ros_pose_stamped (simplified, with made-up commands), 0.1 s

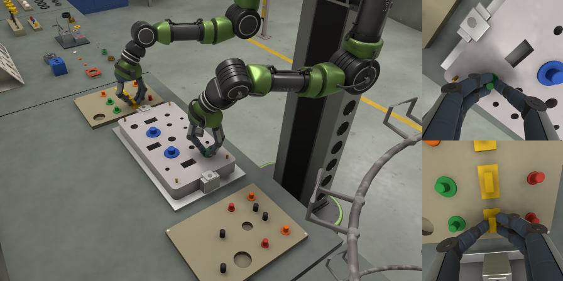R 511 -307 21, 0 0 -100, -100 -1 0, 9, tips 0 -13 145, 12 13 147, -12 13 147. L 464 87 57, -1 2 -100, 65 -76 -2, 2, tips 0 10 145, 12 -9 146, -12 -9 146. Base. Camera 849 680 668, -43 -64 -64, -83 56 0
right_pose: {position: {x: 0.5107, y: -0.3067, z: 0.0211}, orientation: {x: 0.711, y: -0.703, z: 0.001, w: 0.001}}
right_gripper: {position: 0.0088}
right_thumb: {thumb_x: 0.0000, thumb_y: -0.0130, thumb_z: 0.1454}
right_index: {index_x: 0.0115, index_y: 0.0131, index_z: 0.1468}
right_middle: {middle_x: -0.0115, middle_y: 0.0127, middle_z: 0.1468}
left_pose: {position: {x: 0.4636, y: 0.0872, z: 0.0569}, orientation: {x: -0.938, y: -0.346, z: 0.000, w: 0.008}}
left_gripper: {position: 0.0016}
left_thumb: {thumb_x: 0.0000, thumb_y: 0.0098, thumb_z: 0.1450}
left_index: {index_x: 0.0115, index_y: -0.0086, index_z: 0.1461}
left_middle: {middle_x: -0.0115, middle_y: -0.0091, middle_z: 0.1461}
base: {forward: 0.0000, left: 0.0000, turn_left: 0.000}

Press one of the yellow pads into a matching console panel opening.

right_pose: {position: {x: 0.5122, y: -0.3046, z: 0.0454}, orientation: {x: 0.722, y: -0.692, z: 0.000, w: 0.001}}
right_gripper: {position: 0.0000}
right_thumb: {thumb_x: 0.0000, thumb_y: -0.0075, thumb_z: 0.1434}
right_index: {index_x: 0.0115, index_y: 0.0082, index_z: 0.1448}
right_middle: {middle_x: -0.0115, middle_y: 0.0077, middle_z: 0.1448}
left_pose: {position: {x: 0.4628, y: 0.0879, z: 0.0568}, orientation: {x: -0.938, y: -0.346, z: 0.003, w: 0.012}}
left_gripper: {position: 0.0052}
left_thumb: {thumb_x: 0.0000, thumb_y: 0.0129, thumb_z: 0.1450}
left_index: {index_x: 0.0115, index_y: -0.0126, index_z: 0.1461}
left_middle: {middle_x: -0.0115, middle_y: -0.0121, middle_z: 0.1461}
base: {forward: 0.0000, left: 0.0001, turn_left: 0.000}
